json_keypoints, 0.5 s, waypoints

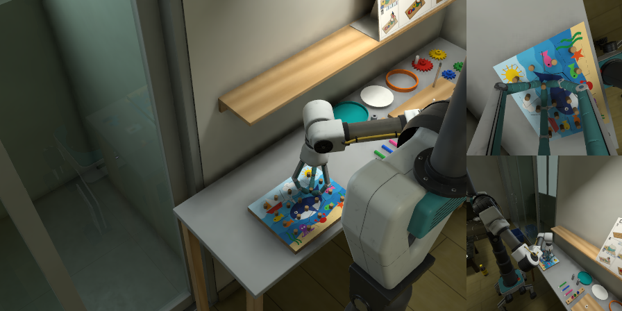R 424 -264 31, 0 0 -100, -58 82 0, 11, tips 0 -14 198, 10 5 199, -9 5 199. Base. Camera -224 515 1262, 54 -41 -73, -64 -77 -4
{"arm": {"points": [423.6, -263.9, 151.4, 432.5, -276.6, 31.4, 414.7, -251.5, 31.4], "thumb": [0.0, -14.1, 198.4], "index": [9.5, 5.3, 199.1], "middle": [-9.1, 5.0, 199.0]}, "base": [0.0, 0.0, 0.000]}

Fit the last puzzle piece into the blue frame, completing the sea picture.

{"arm": {"points": [424.0, -263.9, 175.8, 435.8, -280.7, 55.8, 412.1, -247.3, 55.8], "thumb": [0.0, -16.7, 199.5], "index": [15.1, 8.2, 199.2], "middle": [-14.7, 7.9, 199.0]}}
